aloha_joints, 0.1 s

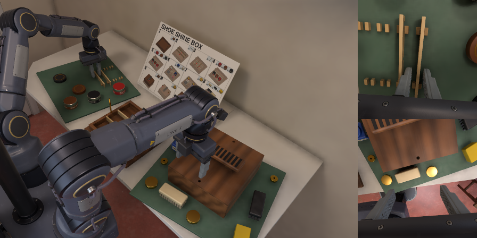R joints 10 -6 2 104 -20 81 1, 332 -332 1124, 0 0 -100, -10 -100 0, 80. L joints 22 41 6 72 -25 63 -112, 543 402 927, 0 0 -100, -97 25 0, 18. Torso joints 530. Base. Camera -108 -627 1825, 55 44 -71, 66 -75 5
[0.388, 0.714, 0.097, 1.257, -0.442, 1.097, -1.949, 0.16, 0.166, -0.110, 0.042, 1.809, -0.345, 1.407, 0.025, 0.73, 0.530, 0.000, 0.000, 0.000]

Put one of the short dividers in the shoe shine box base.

[0.388, 0.714, 0.097, 1.256, -0.442, 1.097, -1.949, 0.00, 0.166, -0.109, 0.042, 1.809, -0.345, 1.407, 0.025, 0.73, 0.530, 0.000, 0.000, 0.000]
